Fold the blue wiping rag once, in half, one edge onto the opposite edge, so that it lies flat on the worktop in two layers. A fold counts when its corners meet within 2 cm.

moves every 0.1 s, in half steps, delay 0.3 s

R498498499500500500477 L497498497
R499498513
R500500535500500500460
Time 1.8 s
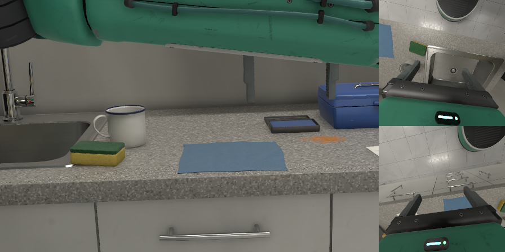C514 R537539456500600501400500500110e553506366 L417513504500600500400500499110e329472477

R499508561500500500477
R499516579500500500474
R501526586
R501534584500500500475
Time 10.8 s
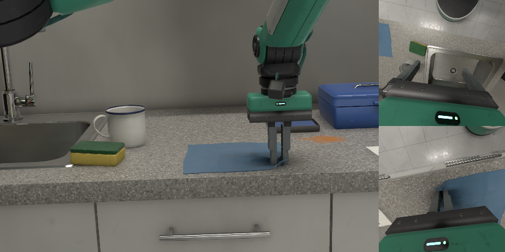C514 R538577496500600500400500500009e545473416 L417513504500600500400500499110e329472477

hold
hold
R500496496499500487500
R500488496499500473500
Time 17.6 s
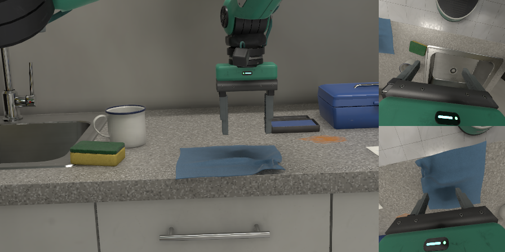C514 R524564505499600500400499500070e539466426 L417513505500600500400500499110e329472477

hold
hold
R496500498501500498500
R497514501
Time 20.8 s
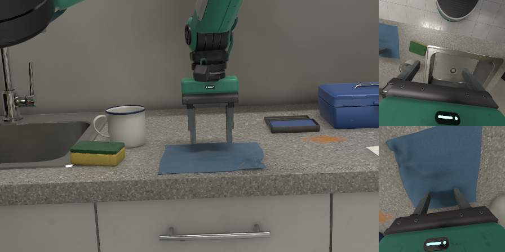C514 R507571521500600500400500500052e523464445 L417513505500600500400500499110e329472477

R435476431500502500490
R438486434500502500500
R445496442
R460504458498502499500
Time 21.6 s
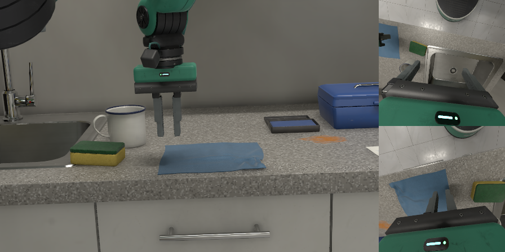C514 R487563499501600500400501503019e524448436 L417513504500600500400500499110e329472477

hold
R496508494500498500500
R491526487499494502500
R490540482499492502500
R490542484502494501500
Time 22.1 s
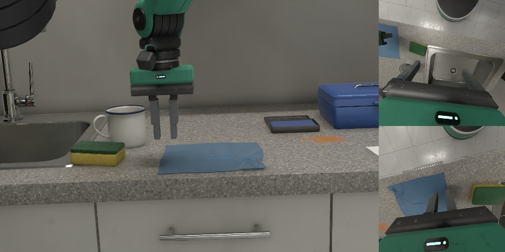C514 R486563497501600500400501503019e523448436 L417513504500600500400500499110e329472477

R492536488502496501500
R494528493500496500500
R497518497
R497510497
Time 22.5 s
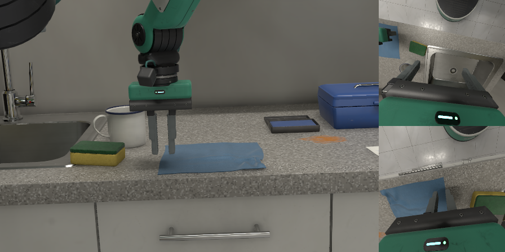C514 R485571495500600500400500499019e523451439 L417513505500600500400500499110e329472477

R497504497
R497502497
R499502497
R499504497
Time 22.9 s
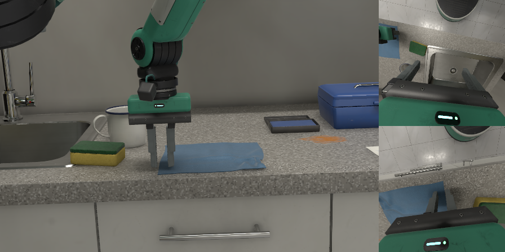C514 R484576494500600500400500497019e522454441 L417513505500600500400500499110e329472477

R498504499
R498504499
hold
hold
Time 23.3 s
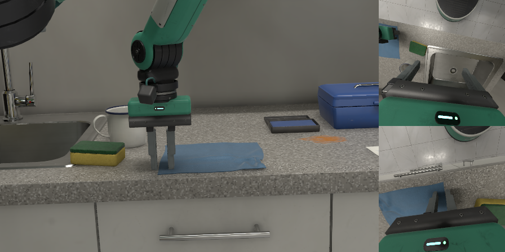C514 R484577494500600500400500497019e522454442 L417513504500600500400500499110e329472477

R498504499
R498504499501500498494
hold
R499504497500500500491
hold
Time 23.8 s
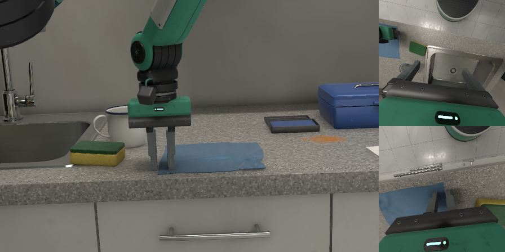C514 R484577494500600500400500497019e522454442 L417513504500600500400500499110e329472477

R498504499500500500495
R497504497
hold
hold
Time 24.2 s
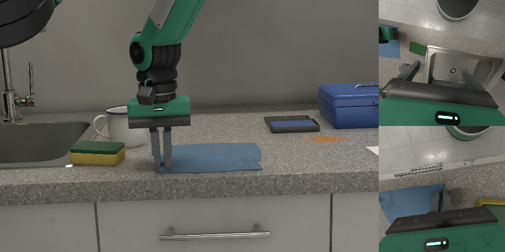C514 R484577494501600500400501497007e521454443 L417513504500600500400500499110e329472477

R497496497500500515500
R497488497499500530500
R502484496498500539500
R501482498500500539500
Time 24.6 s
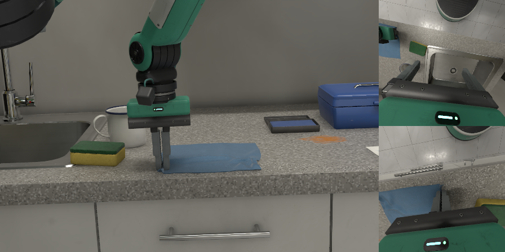C514 R484577494501600500400501497002e521454443 L417513504500600500400500499110e329472477

R501484498501500538500e551556451
R500486500501500538500e534542465
R500488500500500539500e529546469
R502488501501500538500
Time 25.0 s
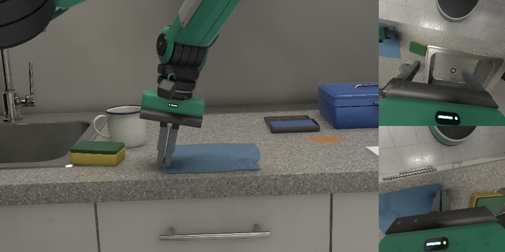C514 R485575494480598499402480497002e535464431 L417513504500600500400500499110e329472477

R505490498503500537500
R507490499507500538500
R513492499505500537500
R519496502501500531500
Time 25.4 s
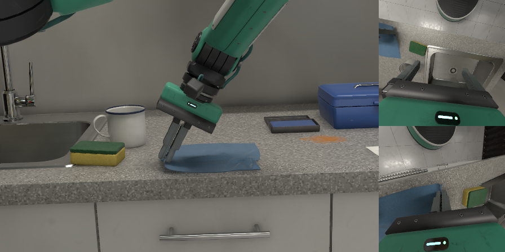C514 R485572495450587498413450497002e543474423 L417513505500600500400500499110e329472477

R530496507e488488521
R543498511501500498500e492490514
R552500515501500492500e493498516
R552502517500500491500e491500520
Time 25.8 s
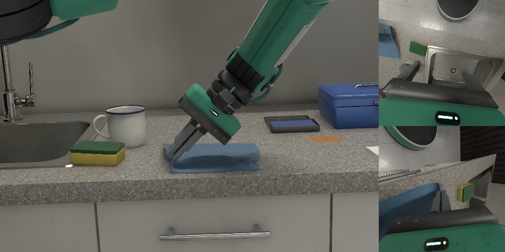C514 R489571495429570500430429496002e545479420 L417513504500600500400500499110e329472477

R532500512e492502518
Re494502513
R498498499
hold
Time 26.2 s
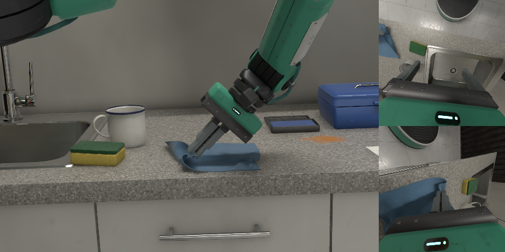C514 R499572499431572500428431496002e544478422 L417513504500600500400500499110e329472477

hold
R524494495503500499500
R546492495503502497500
R556492488502502496500
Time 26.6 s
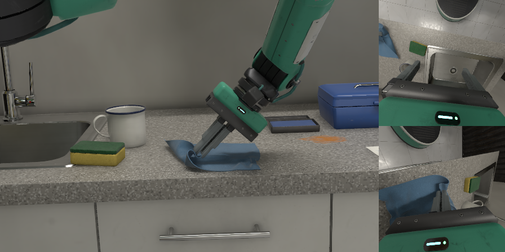C514 R501572500431573500427431496002e543478423 L417513505500600500400500499110e329472477

R552492482500500496500
R553488480498500495500
R557484482495500491500
R549482485496500485500
